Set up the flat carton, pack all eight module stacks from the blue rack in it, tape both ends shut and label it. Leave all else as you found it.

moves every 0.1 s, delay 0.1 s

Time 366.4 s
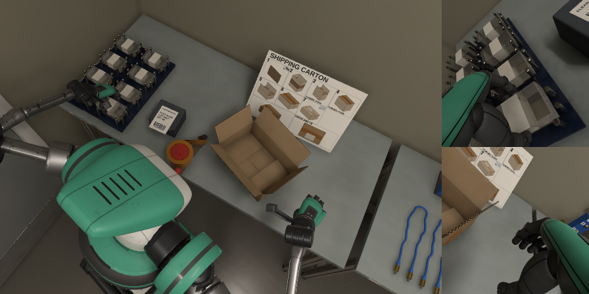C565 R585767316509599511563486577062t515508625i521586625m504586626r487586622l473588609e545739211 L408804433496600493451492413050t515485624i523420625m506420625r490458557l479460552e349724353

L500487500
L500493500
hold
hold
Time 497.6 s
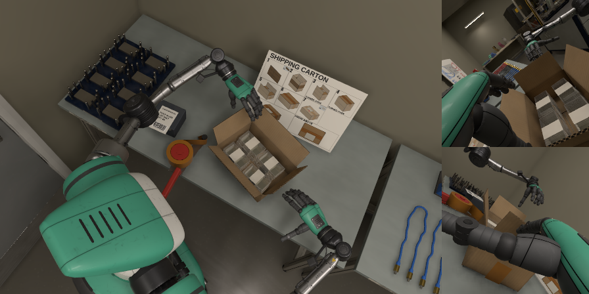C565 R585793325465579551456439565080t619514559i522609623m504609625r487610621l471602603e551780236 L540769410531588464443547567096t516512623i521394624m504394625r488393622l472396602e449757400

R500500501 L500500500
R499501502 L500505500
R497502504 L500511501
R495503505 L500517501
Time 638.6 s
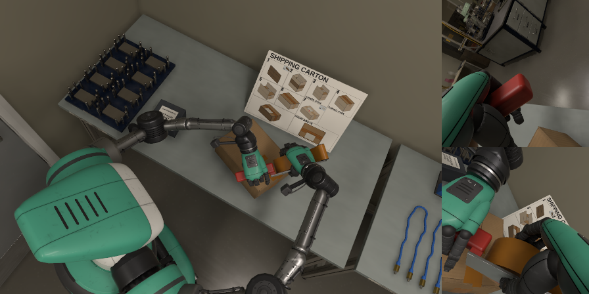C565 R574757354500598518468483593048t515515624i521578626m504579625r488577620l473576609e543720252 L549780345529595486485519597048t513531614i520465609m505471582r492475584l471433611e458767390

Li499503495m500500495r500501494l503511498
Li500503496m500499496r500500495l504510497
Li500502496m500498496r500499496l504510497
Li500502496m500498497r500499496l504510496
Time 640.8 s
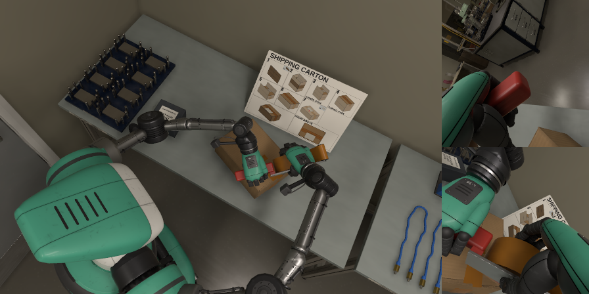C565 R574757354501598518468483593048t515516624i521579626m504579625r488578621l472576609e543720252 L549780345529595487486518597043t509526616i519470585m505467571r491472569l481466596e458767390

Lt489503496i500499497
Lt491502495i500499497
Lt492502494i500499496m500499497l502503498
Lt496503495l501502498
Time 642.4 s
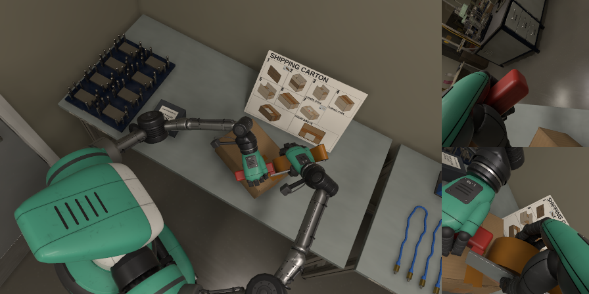C565 R574757354501598518468483593048t515516624i521579626m504579626r488578621l472576609e543720252 L549779345530595487486518597049t502528613i520464570m506466569r492471568l482468592e458767390

Lt494498499i500498497m500497498r499498497l502501496
Lt494497500m500497499l502502496
L499500501499498500500t494496500i500498497m499496499
Li500498497l502501498
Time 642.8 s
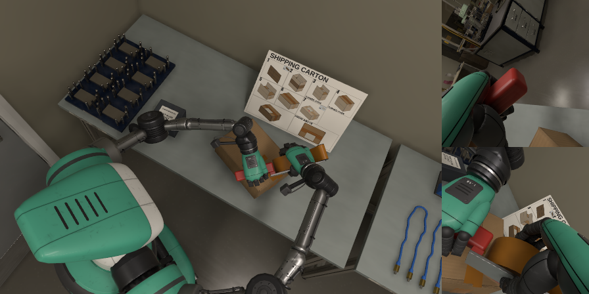C565 R574758354500598518468483593048t515516624i521579626m504579626r488578621l472576609e543720252 L549779345530595487486518597049t494527612i520462568m506464569r491470567l482468590e458767390

Li501499496m499497497
Lt502501500i501499496m500498496
Lt503501501m501499495l502501499
hold
hold
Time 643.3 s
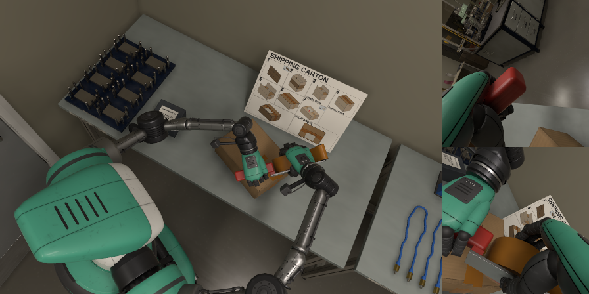C565 R573758354500598518468483593048t515516624i521579626m504579626r488578621l472576609e543720252 L549779345530594487486518597048t493526612i520462567m505463568r491470566l481468590e458767390

L498500501
L496501501
L494501500
L494501500
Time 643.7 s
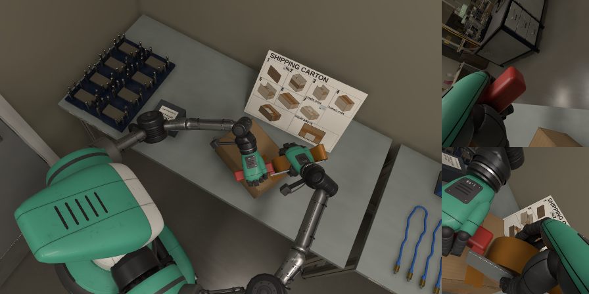C565 R573758354500598518467483593048t515516624i521579626m504579626r488578621l472576609e543720252 L548780345530594487486518597048t494525613i521462566m506463567r491470566l481468590e458767390

Rm500493498l501498500
hold
hold
R501498499t498516497i499489499m500496499r500498500l500499500
R499499499t499500500i500499500m500500501r499500500l499500500
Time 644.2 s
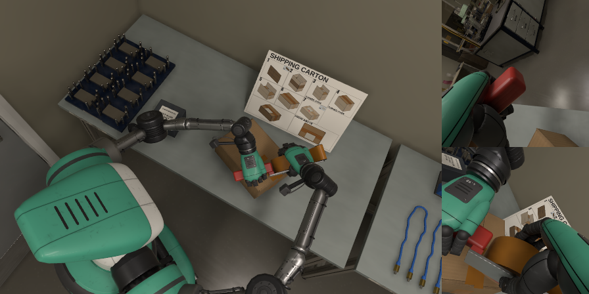C565 R573758354500598518467483593048t516516624i522579626m504579625r488578621l473576609e543720252 L547780344529595486486518597048t494525613i521462566m506463567r491470566l481468590e458767390

R499499499t500499500i500501500m500501500r500501500l500501500
Rt500499500i500501500m500502500r500502500l500502500
Rt500499500i500501500m500503500r501502500l500503500
Rt500498500i500502500m500503500r500503500l500503500 Lt500503498i499497499m499498497l502501498
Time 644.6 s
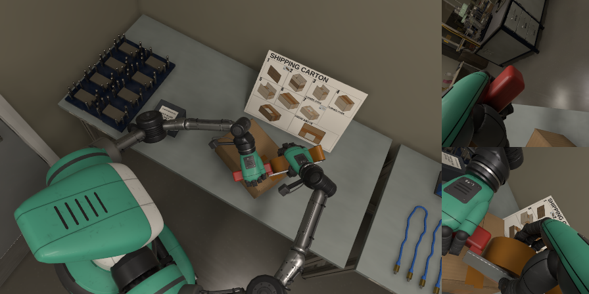C565 R573758354501598519468483593053t516514624i522582626m504581626r488580621l473578609e543720251 L547780344529595486485518597048t494525613i521462566m506463567r491470566l482468590e457768391

Rt500491500i500508500m500508500r500508500l500510500 Lt500504497i499496500
Rt500487500i499514499m500512499r500513500l500512499 Ll502501497
Rt500484500i499516499m500516499r500514500l500513497 Lt499502498i500496500m499498496
Rm500511500r500511500l500510496 Lt495499499i500497499
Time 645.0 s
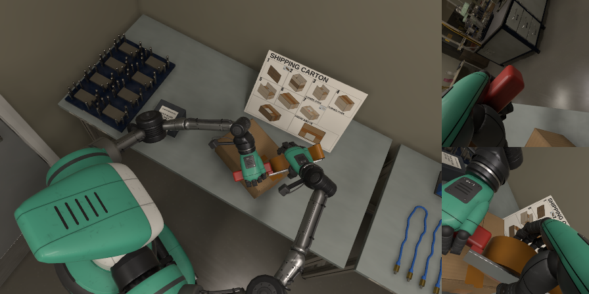C565 R573758354501598518468483593073t515504625i521593626m504592625r488591621l473590609e543720251 L547780345529595486484519597053t494529610i520460567m505463568r491470566l482468589e457768391

Ri500503500m500504500l499507497 Lt494498499i501498496
R499497499
R499493499m500499500
R499488498 Lt491496499i501499496m501498497
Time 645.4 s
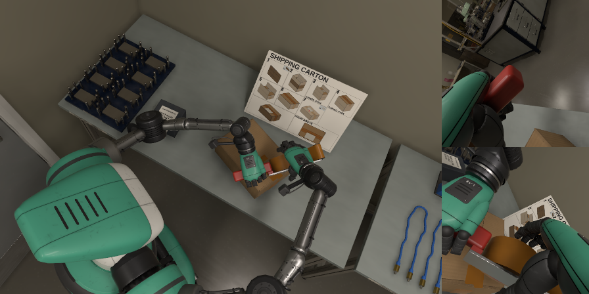C565 R573757354501598518468483593089t515495624i521599625m504599625r488599621l472598605e543719251 L547780345529595486484519597052t489528609i520459567m505463567r491470566l481468589e457768391

R499485498 Lt489494499i500499495l502501498
R499483498 Lt490494499i500500494l502501497
R499482497 Lt492500495i500500494m500498496
R498481496 Lt493502494i500500494
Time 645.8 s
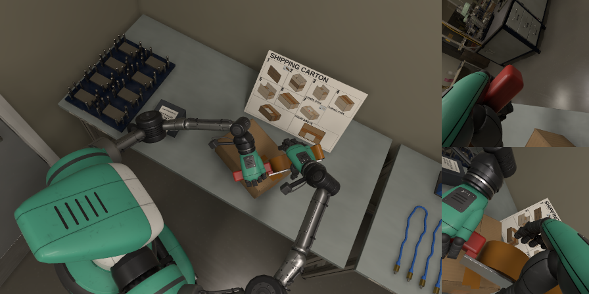C565 R573751354501598519468483593089t515495624i521599625m504599625r488599621l472599605e542718251 L547780345529595486484519597043t479519610i520460566m506463567r491470566l481468588e457768391

R497479495 Lt496503496m499498496
R496477494
R495476494
R495479494
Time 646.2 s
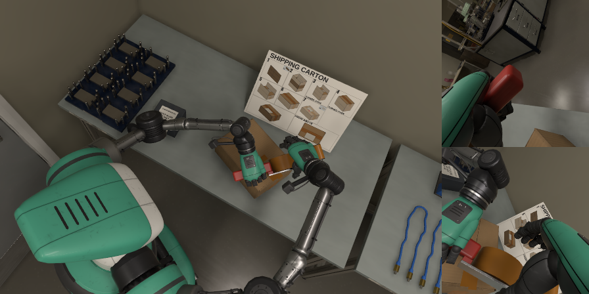C565 R572744352501598518468483593089t515495624i521599625m504599625r488599621l472599605e541715250 L547780345529595486484519597044t474520606i520460565m506463567r491470566l481468588e457768391

R496484496
R498490497e500501499
Le498497503
hold
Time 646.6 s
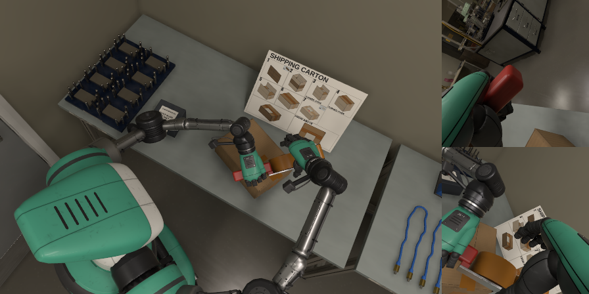C565 R570737350501598519468483593089t515495624i521599625m504599625r488599621l472599605e540713250 L547780345529595486484519597044t475520607i520460565m505463567r491470566l481468588e457768391

R499499500
hold
hold
R502498492500502500500
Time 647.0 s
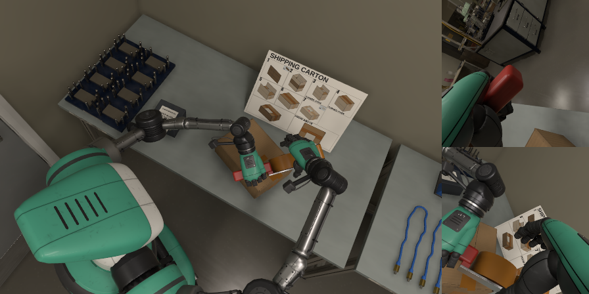C565 R570737350501598518468483593089t515495624i521599625m504599625r488599621l472599605e540713250 L547780345529595486484519597044t475520607i520460565m505463567r491470566l481468588e457768391

R505497483500504500500
R507495474500505500500
R507495469500506500500
R508495467500506500500
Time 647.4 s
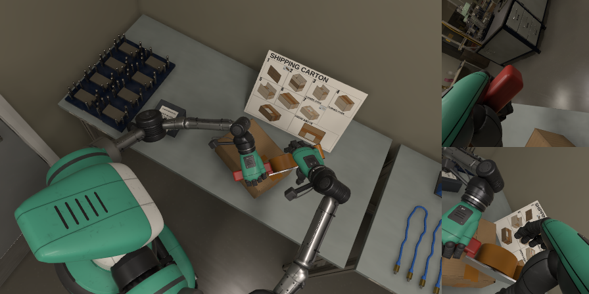C565 R573736343502598518473483595089t515495624i521599625m504599625r488599621l472599605e540713244 L547780345529595486484519597044t475520607i520460565m505463567r491470566l481468588e457768391

R509496467500506500500
R510495468500507500500
R510496468500507500500
R509496468500506500500
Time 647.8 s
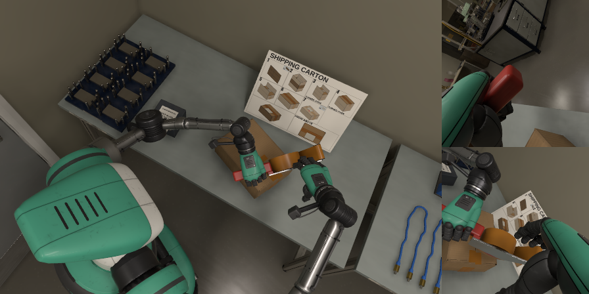C565 R576735331504598519481482597089t515495624i521599625m504599625r488599621l472599605e538713232 L547780345529595486484519597044t475520607i520460565m505463567r491470566l481468588e457768391

R508497469500506500500
R506497474499505500500
R504497481499504500500
R502498490
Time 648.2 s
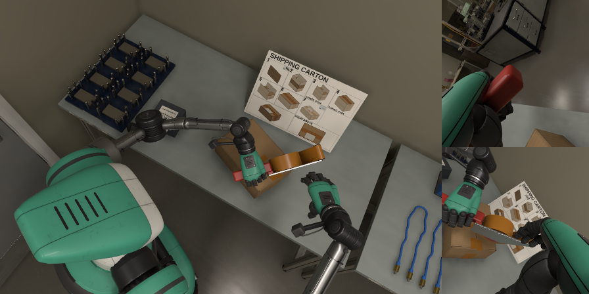C565 R580734317505598518490483598089t515495624i521599625m504599625r488599621l472599605e536715222 L547780344529595486484519597044t475520607i520460565m505463567r491470566l481468588e457768391

hold
hold
hold
hold
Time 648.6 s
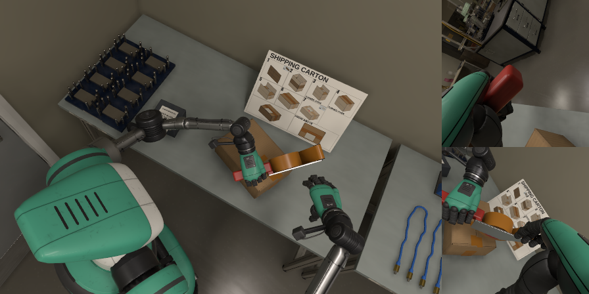C565 R581733316506598518491483598089t515495624i521599625m504599625r488599621l472599605e535716221 L547780345529595486484519597044t475520607i520460565m505463567r491470566l481468588e457768391

hold
R501501497500501500500
R505504491500503499500
R511510481500506499500
R516516471501508498500
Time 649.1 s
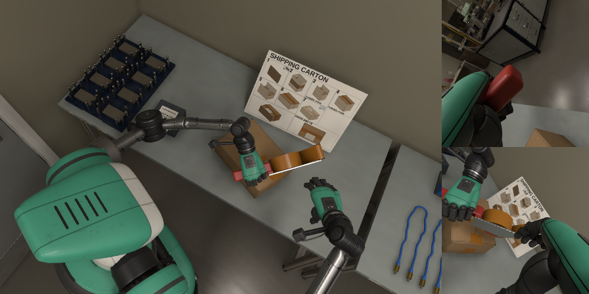C565 R582735314507598517494483598089t515495624i521599625m504599625r488599621l472599605e535716219 L547780345529595486484519597044t475520607i520460565m505463567r491470566l481468588e457768391

R519523463501510498500e490516471
R519530458502511497500
R517538457502512498500e484526464
R512544458503512498500
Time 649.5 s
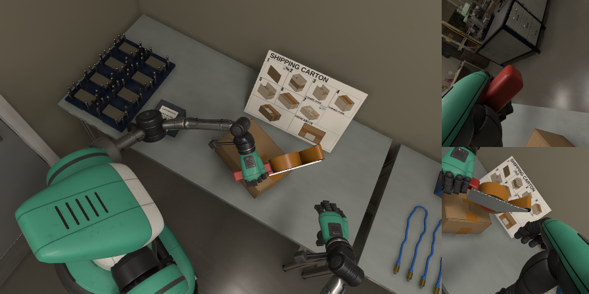C565 R589744301512598518506481598089t515495624i521599625m504599625r488599621l472599605e532723208 L547780345529595486484519597044t475520607i520460565m505463567r491470566l481468588e457768391

R505549464505511499500
R497553473507509500500
R490552485509506501500
R482548498510504501500e479549484
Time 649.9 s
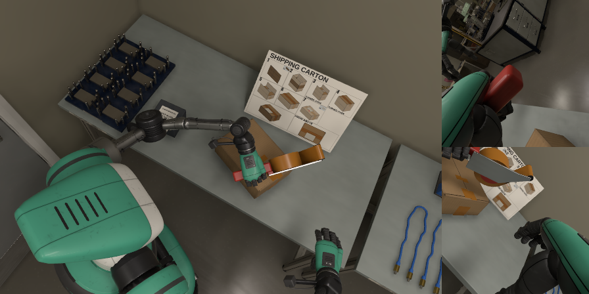C565 R592764286516596523521474594089t515495624i521599625m504599625r488599621l472599605e524740194 L547780344529595486484519597044t475520607i520460565m505463567r491470566l481468588e457768391

R475542511512502501500e481553490
R470533524514500500500e483553498
R469524529514498500500e485547503
R468514531513497500500e488541507
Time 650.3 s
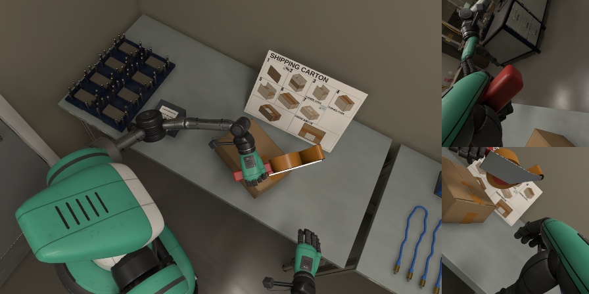C565 R582782292516590540524457587089t515495624i521599625m504599625r488599621l472599605e515761189 L547780345529595486484519597044t475520607i520460565m505463567r491470566l481468588e457768391

R471508529512497500500e490537509
R476501526510498499500e492529509
R483499519507498499500
R490498510505499500500
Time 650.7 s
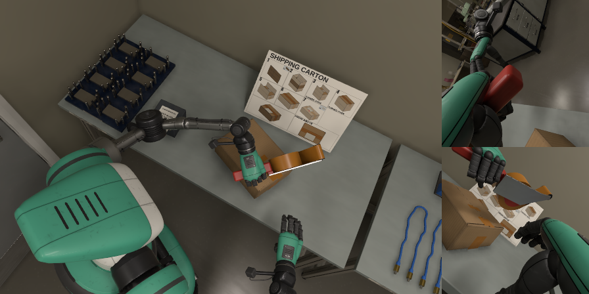C565 R572785303515583553521445581089t515495624i521599625m504599625r488599621l472599605e511776192 L547780345529595486484519597044t475520607i520460565m505463567r491470566l481468588e457768391

R495499503
hold
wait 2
Rt506504501i500503499m500501500
Rt535525499i502516494m500511499r499505500l500501500
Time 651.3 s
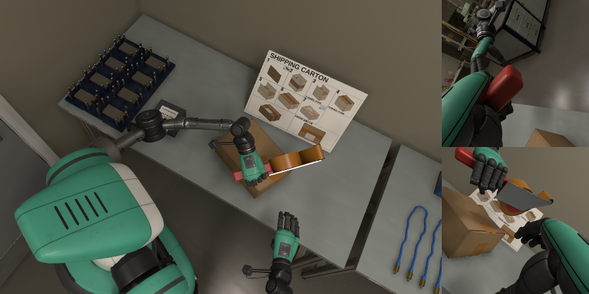C565 R569785306514581557520441578089t515495624i521599625m504599625r488599621l472599605e510778193 L547780345529595486484519597044t475520607i520460565m505463567r491470566l481468588e457768391

Rt556553486i503529486m500530494r498515497l497506497
Rt550576466i505536477m500542486r496534486l494512492
Rt513583453i504525482m500537483r496534482l490518486
Rt487560463m500524483r497523486l491517485
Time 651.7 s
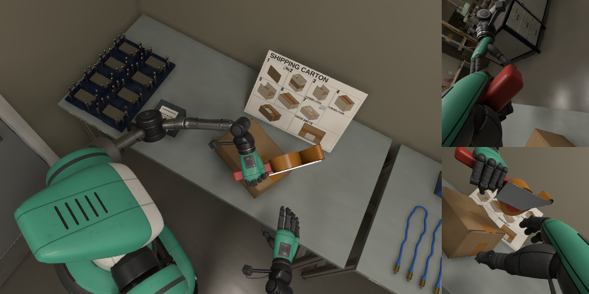C565 R569785306514581557521441578070t572542613i524627612m504627620r486616618l469604603e510778193 L547780345529595486484519597044t475520607i520460565m505463567r491470566l481468588e457768391

Rt480532480i501507492m500512489r499510492
Rt486511495m500506493r499508493
Rt492504498i500502498m500499501r500502498l499504495
Ri498496505m500489510r502489509l504492507
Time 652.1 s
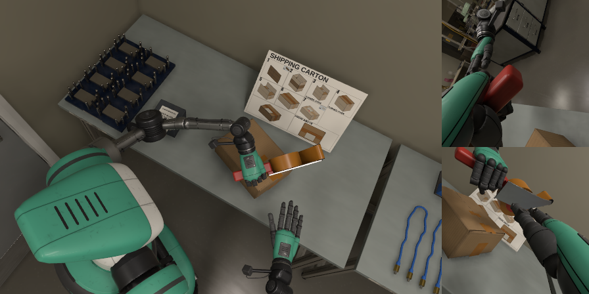C565 R569785306514581557520441578030t561601575i526641599m504651604r483639603l461618591e510778193 L547780345529595486484519597044t475520607i520460565m505463567r491470566l481468588e457768391

Rt498501500i497497505r503490510l505493507
Ri497496504m500489509r503489509l505493507
Ri498496504m500488508r502488508l503493505
Ri499496504m500488508r501488508
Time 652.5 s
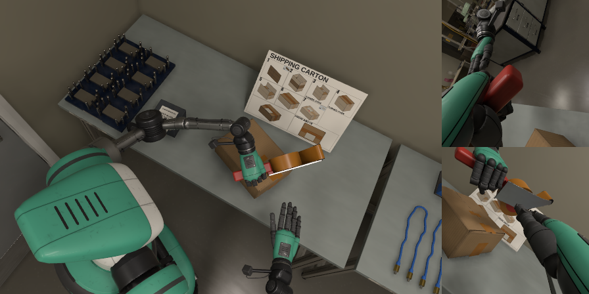C565 R569785306514581557520441578021t556604575i524639602m504641613r485632610l466611598e510778193 L547780345529595486484519597044t475520607i520460565m505463567r491470566l481468588e457768391

Ri500496504m500487507r501488507
Ri500496504m500488506r501491504
Ri500496504m500491504r500495502
Ri500495504m500493502r500497501
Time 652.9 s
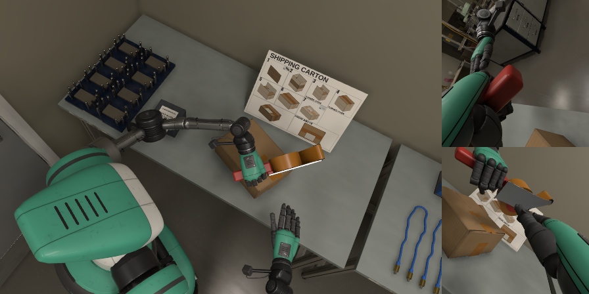C565 R569785306514581557520441578011t556604575i523634607m504625622r487617619l468605602e510778193 L547780345529595486484519597044t475520607i520460565m505463567r491470566l481468588e457768391

Ri499493506m500495501r500496501
Ri499493505m500496500
Rm500496500r500497500
Ri500495504m500496500r500498500
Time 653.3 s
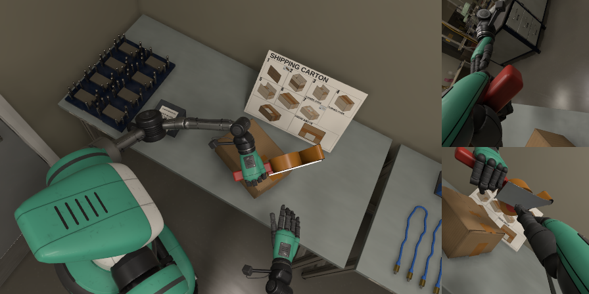C565 R569785306514581557520441578004t556604575i523628612m504618625r487613621l468605602e510778193 L547780345529595486484519597044t475520607i520460565m505463567r491470566l481468588e457768391

Ri500495503m500496500 L501497499499498499500
Ri500493504m500497500 L503494498497495500500
Ri499490505 L506491497495492500500
Ri500493503 L509488496494490500500
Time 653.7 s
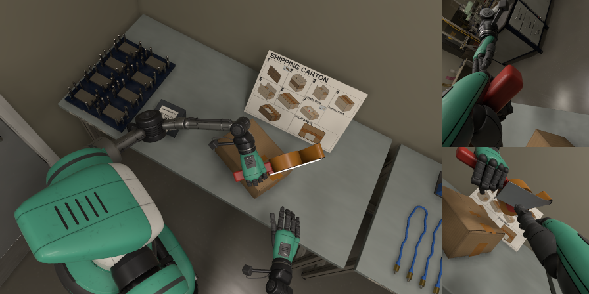C565 R569785306514581557520441578000t556604575i522617619m504612624r487610621l468605602e510778193 L547780344528595484481522596044t475520607i520460565m505463567r491470566l481468588e457768391

L510487495493488500500
L510485495492487500500
L509486496492487500500
L509486496492488500500
